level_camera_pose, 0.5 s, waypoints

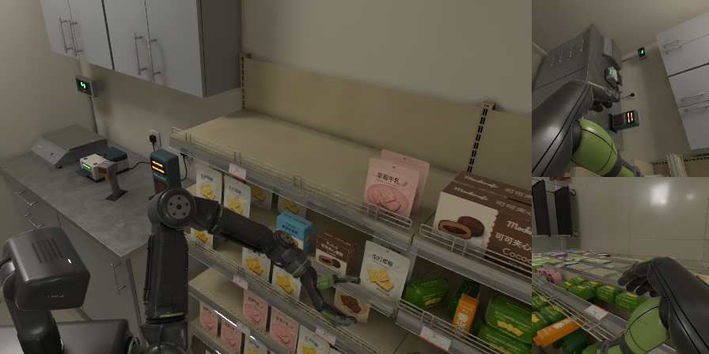R 217 755 766, 99 7 -12, -13 78 -61, 78, tips 15 0 125, 21 93 125, 4 93 125, -12 94 122, -28 95 107. L -741 552 806, 62 -11 77, 73 -28 -63, 96, tips 15 12 123, 21 -106 124, 4 -106 125, -13 -107 122, -28 -104 102. Camera 1991, 0 48 88, 100 -1 0
R554689441599507488487578439078t500500500i500500500m500500500r500500500l500500500 L315638451562489577573472437096t500500500i500500500m500500500r500500500l500500500

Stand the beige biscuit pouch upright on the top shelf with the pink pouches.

R559701436599498510510522403078i500499500 L315638451562488577573472437096
